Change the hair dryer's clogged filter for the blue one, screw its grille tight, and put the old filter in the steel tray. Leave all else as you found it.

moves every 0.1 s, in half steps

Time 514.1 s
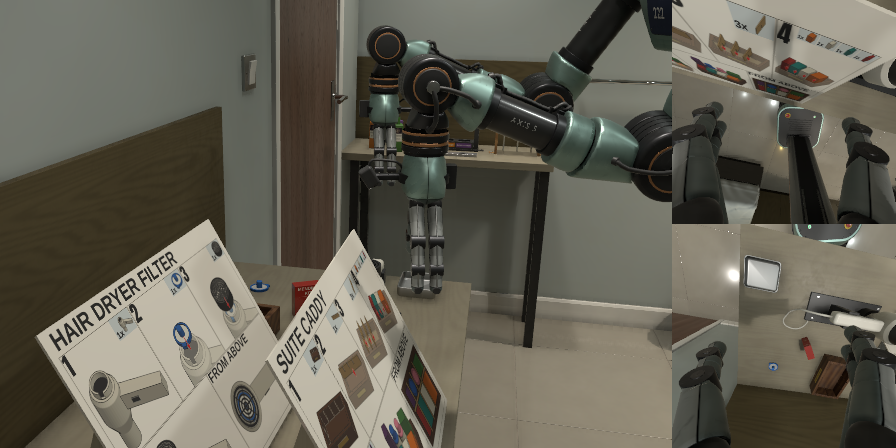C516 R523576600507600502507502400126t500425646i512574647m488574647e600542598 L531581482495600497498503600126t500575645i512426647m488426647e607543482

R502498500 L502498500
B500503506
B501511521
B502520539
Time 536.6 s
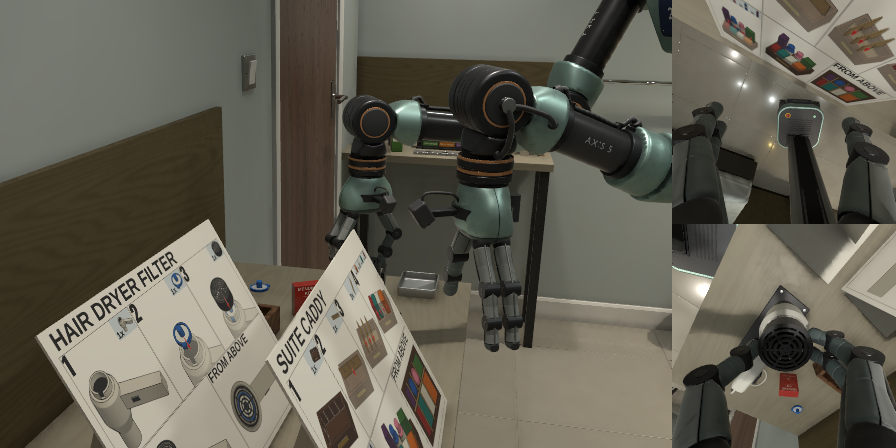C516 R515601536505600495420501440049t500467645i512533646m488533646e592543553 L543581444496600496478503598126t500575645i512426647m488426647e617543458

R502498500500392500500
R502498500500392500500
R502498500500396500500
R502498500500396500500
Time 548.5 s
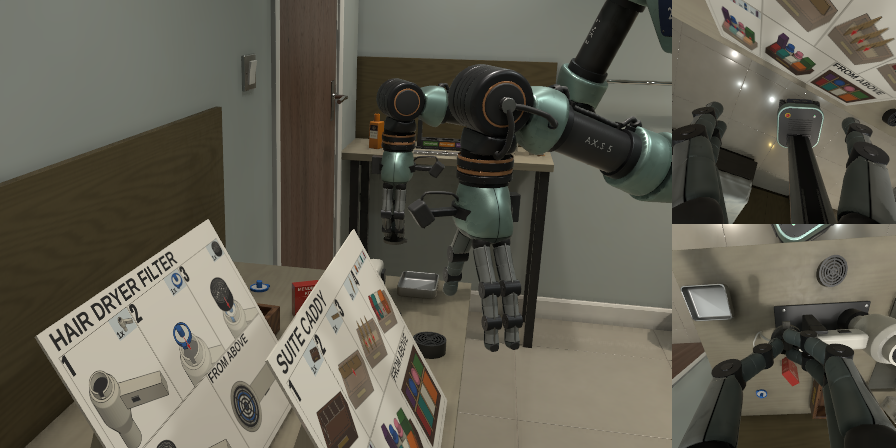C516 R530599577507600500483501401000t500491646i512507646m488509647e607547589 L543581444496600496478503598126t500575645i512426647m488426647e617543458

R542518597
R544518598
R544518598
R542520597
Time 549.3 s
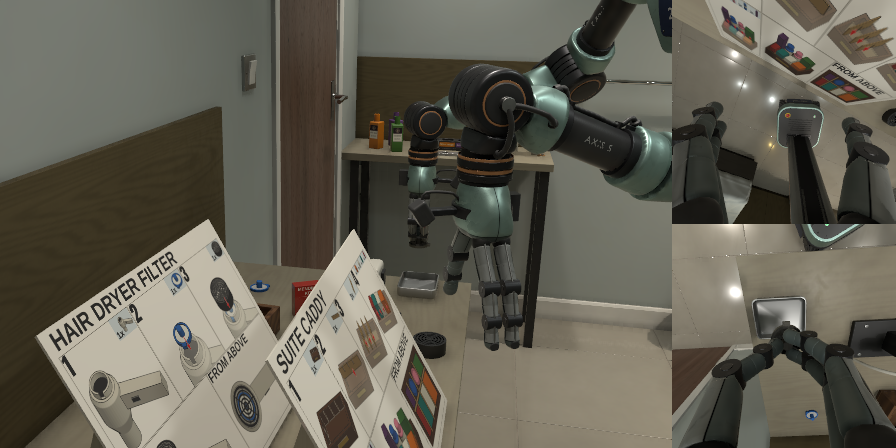C516 R545615615508600500483501401000t500491646i512507646m488509647e621530622 L543581444496600496478503598126t500575645i512426647m488426647e617543458

R509572514
R504556501
R502536498
R504518499
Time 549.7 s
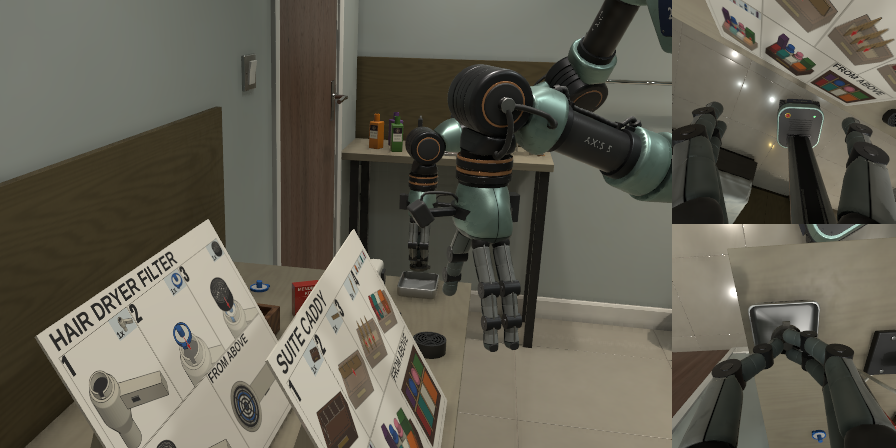C516 R546626616508600500483501401000t500491646i512507646m488509647e620536616 L543581444496600496478503598126t500575645i512426647m488426647e617543458

hold
hold
R502498498
R502502498
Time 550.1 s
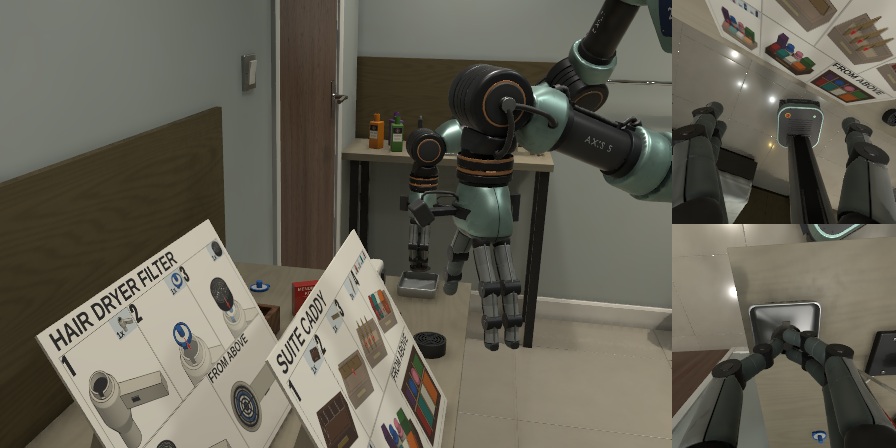C516 R546627616508600500483501401000t500491646i512507646m488509647e620536615 L543581444496600496478503598126t500575645i512426647m488426647e617543458

R500520498
R500538498
R500538498502500502500
R501530496
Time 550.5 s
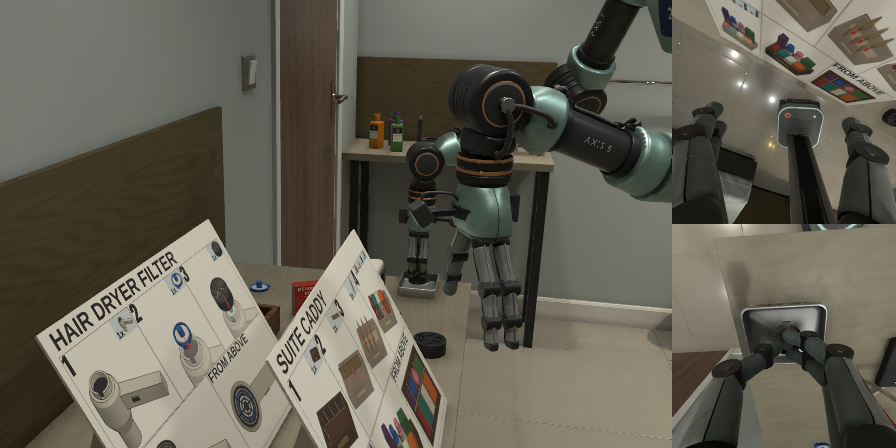C516 R545634616507600500483501401000t500491646i512507646m488509647e619539611 L543581444496600496478503598126t500575645i512426647m488426647e617543458

R502524498
R502518498
hold
hold
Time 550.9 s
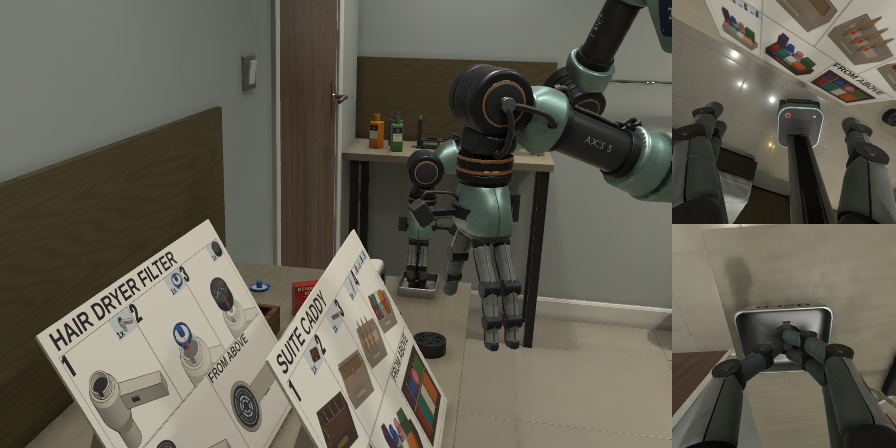C516 R545638616507600500483502401000t500491646i512507646m488509647e617541608 L543581444496600496478503598126t500575645i512426647m488426647e617543458

hold
R502500498i500497499
Rt500502498i500500499m500499499
R502502498t500496499i500505500m500503499
Rt500492500i500509500m500507500
R502502498t500492501i500509501
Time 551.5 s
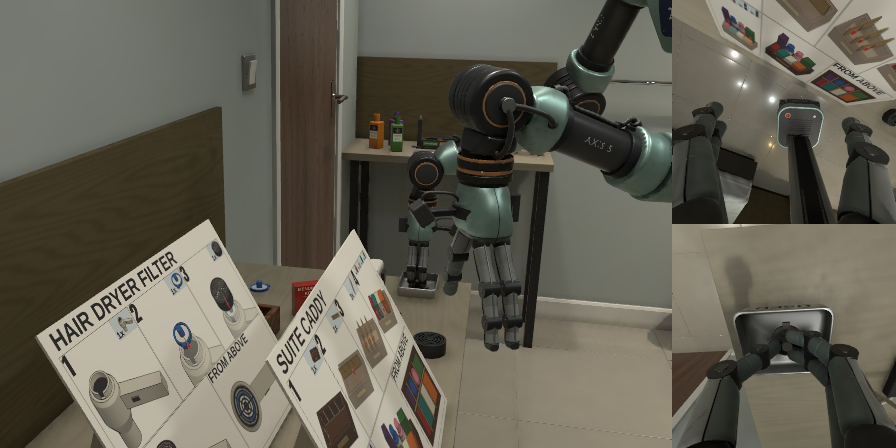C516 R545638616507600500483502401006t500488645i512510646m488511646e617541608 L543581444496600496478503598126t500575645i512426647m488426647e617543458

R502498498i500508501m500507501
R502478498t500495501i500506501
R500458498m500502500
R502456498t500499500i500501500
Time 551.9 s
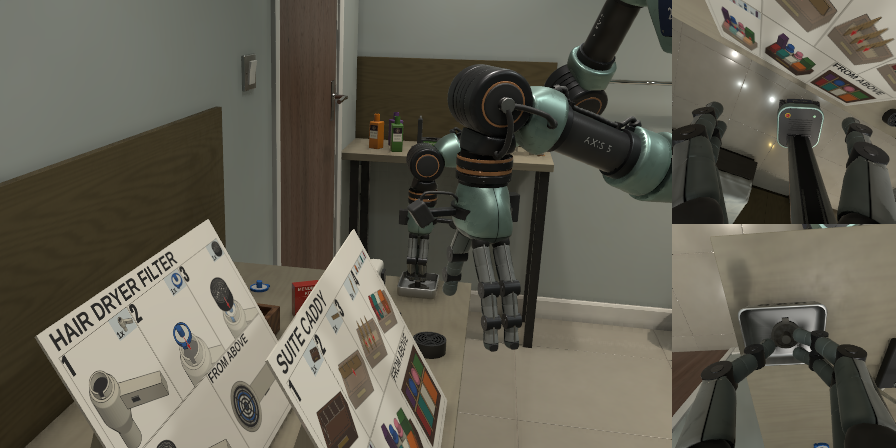C516 R545633615507600501483502402019t500481646i512518647m488517647e619540610 L543581444496600496478503598126t500575645i512426647m488426647e617543458

R502466498t500501500i500498500m500499500
R502480498
hold
hold
hold
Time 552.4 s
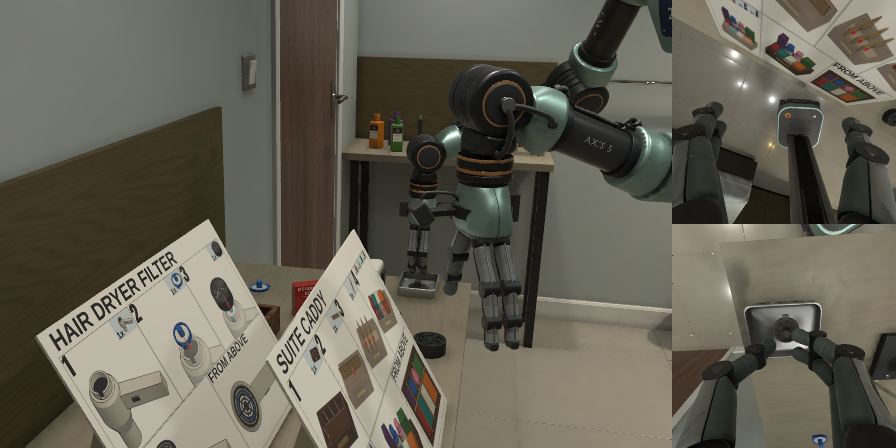C516 R545630615507600501483502402017t500483646i512516647m488516647e620538613 L543581444496600496478503598126t500575645i512426647m488426647e617543458

hold
hold
hold
R503498497
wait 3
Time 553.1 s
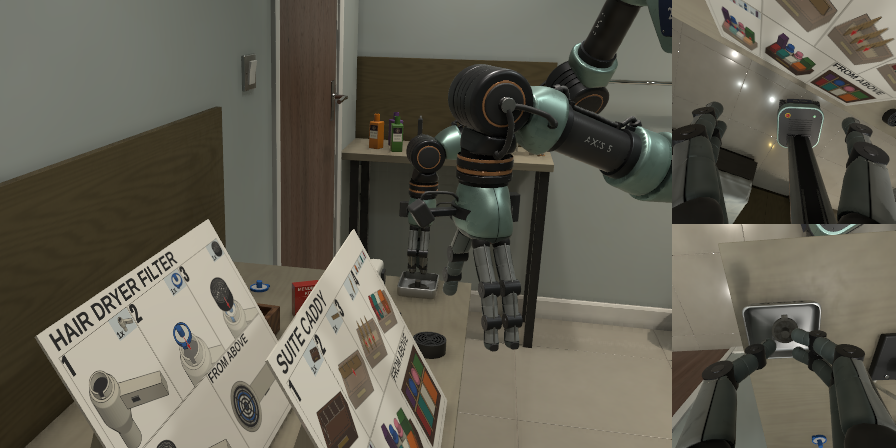C516 R545630615507600500483502401017t500483646i512516647m488516647e620538613 L543581444496600496478503598126t500575645i512426647m488426647e617543458

R502476500
R502450500500494500500
R500428502500478498500
R494416507500460498500
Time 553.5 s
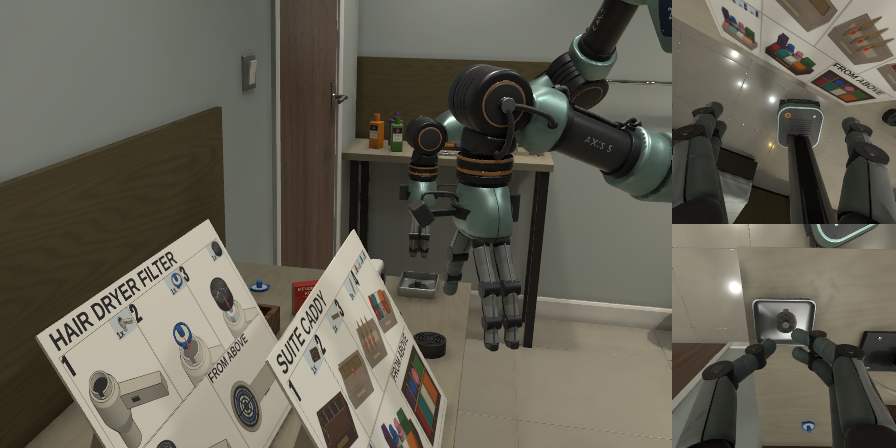C516 R545618615507600502494502400017t500483646i512516647m488516647e621534618 L543581444496600496478503598126t500575645i512426647m488426647e617543458

R477420521500448500500
R460434534500446500500
R452458541498452500500
R454480539500462498500
